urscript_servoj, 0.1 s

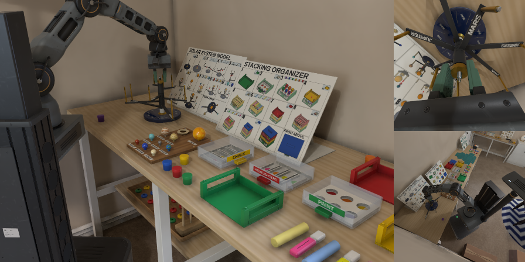R joints 43 38 82 0 60 125, 452 -359 935, 0 0 -100, -21 98 0, 27. Torso joints 469. Base. Camera -1049 -607 1285, 93 6 -37, 5 -100 -2
servoj([0.7427, 0.6608, 1.4289, 0.0005, 1.0483, 2.1822])
rq_move(181)
set_torso([0.469])
set_base([0.000, 0.000, 0.0000])

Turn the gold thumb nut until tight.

servoj([0.7444, 0.6611, 1.4255, 0.0005, 1.0513, 2.1808])
rq_move(140)
